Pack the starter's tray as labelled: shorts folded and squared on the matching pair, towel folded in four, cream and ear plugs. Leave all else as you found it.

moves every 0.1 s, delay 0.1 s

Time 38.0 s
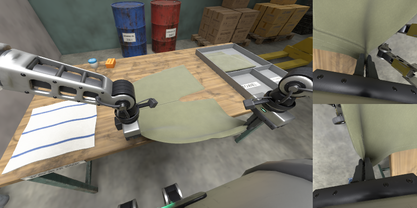C548 R589600307500600500470500595004e627529247 L479606301500600500530500405006e419514284 E483549

R503493490 L503498487
R503493489 L503497487
R503493489 L503497486
R504493488 L504496486e504493500
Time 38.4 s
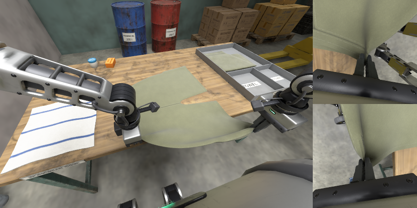C548 R591596303500600500470500595004e627529240 L481604295500600500530500405006e419512283 E483549

R505492487 L504495487
R504492488 L504495488
R503491490e497503487 L503495490
R502488496 L502494494
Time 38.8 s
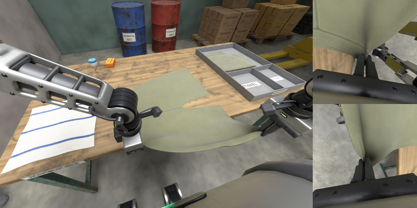C548 R592593298500600500470500595004e625529233 L483602289500600500530500405006e421510283 E483549

R500485501 L501492498
R497480509 L500491502
R495475516 L498490505
R493471521 L497489509
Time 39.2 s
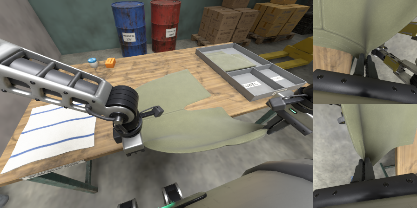C548 R592585300500600500470500595004e626529237 L483598289500600500530500405006e420508282 E483549

R492470524 L497488511
R492472524 L497488511
R492475523 L498488510
R493479524 L498489509
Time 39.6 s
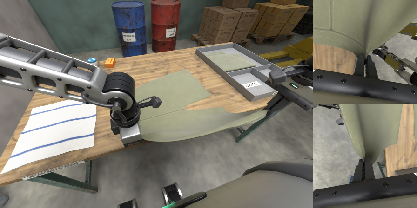C548 R588572309500600500470500595004e627528251 L482593293500600500530500405006e418506281 E483549

R493482524 L497490509
R493483524 L496491509
R494482524 L496491509
R494483523 L497492509
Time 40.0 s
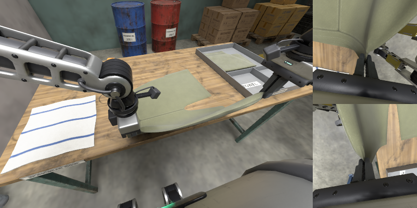C548 R585564320500600500470500595004e625527265 L480589297500600500530500405006e416505280 E483549

R494484523 L498493508
R494486521 L497493508
R494489519 L496493508
R494491518 L497494508
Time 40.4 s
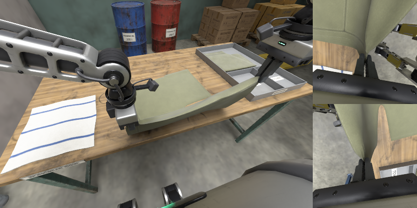C548 R583558329500600500470500595004e622527276 L479585301500600500530500405006e415504279 E483549

R494492517e493495517 L498495508
R495492516 L498495507
R496493513 L498496505
R498496508 L499498503
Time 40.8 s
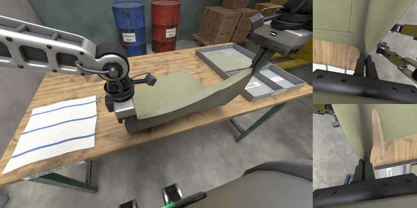C548 R580555337500600500470500595004e619526283 L478584304500600500530500405006e415504279 E483549

hold
hold
hold
hold
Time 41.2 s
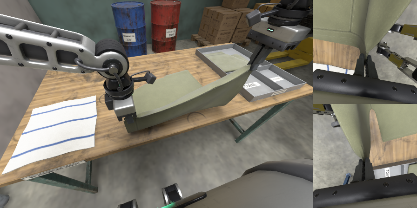C548 R580554338500600500470500595004e619526284 L478584305500600500530500405006e415504279 E483549

hold
hold
hold
hold
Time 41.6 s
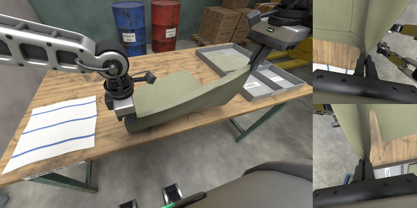C548 R580554338500600500470500595004e619526283 L478584305500600500530500405006e415504279 E483549

hold
hold
B507500500
B521500500
B537500500
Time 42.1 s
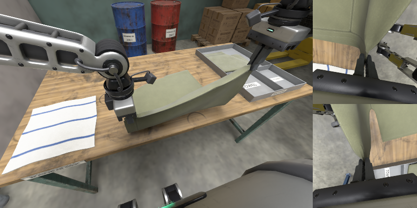C548 R580554338500600501470499595004e618526286 L478583305500600500530500405006e414504281 E483549

B549500500
B554500499
B553500499
B547500500
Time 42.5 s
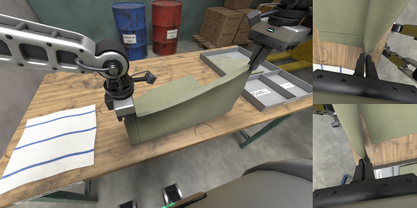C548 R580554338500600500470500595004e618526286 L478584305500600500530500405006e414504281 E483549

L500500499 B536500500
B520500500
hold
hold
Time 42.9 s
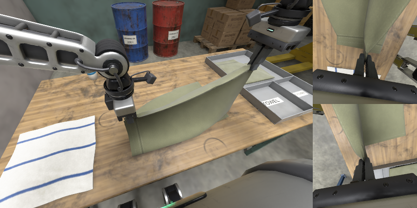C549 R580555338500600500470500595004e619526283 L478584305500600500530499405006e415504278 E483549

hold
hold
hold
hold
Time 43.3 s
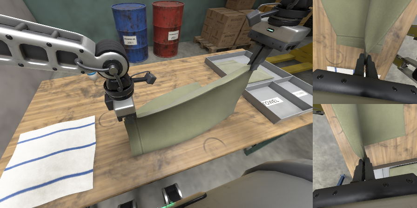C548 R580554338500600500470500595004e619526283 L478584305500600500530500405006e415504279 E483549

hold
hold
hold
hold
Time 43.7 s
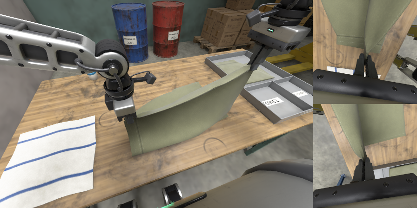C548 R580554338500600500470500595004e619526283 L478584305500600500530500405006e415504279 E483549

hold
hold
hold
hold
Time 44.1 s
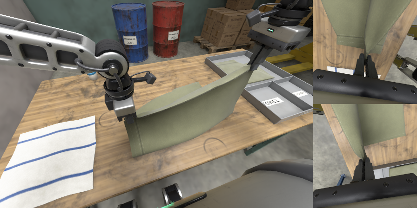C548 R580554338500600500470500595004e619526283 L478584305500600500530500405006e415504279 E483549

hold
hold
hold
hold
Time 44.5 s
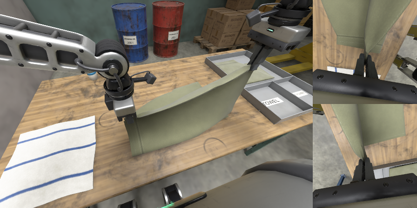C548 R580554338500600500470500595004e619526283 L478584305500600500530500405006e415504279 E483549

hold
hold
hold
hold
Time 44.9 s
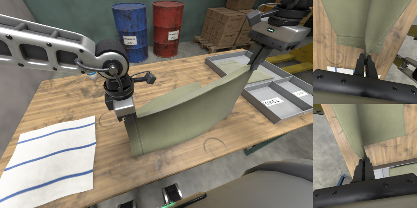C548 R580554338500600500470500595004e619526283 L478584305500600500530500405006e415504279 E483549

hold
hold
hold
hold
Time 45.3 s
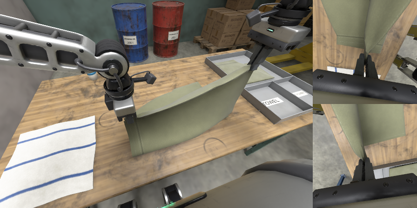C548 R580554338500600500470500595004e619526283 L478584305500600500530500405006e415504279 E483549

hold
hold
R498502506 L499502502
R496504512 L498503503
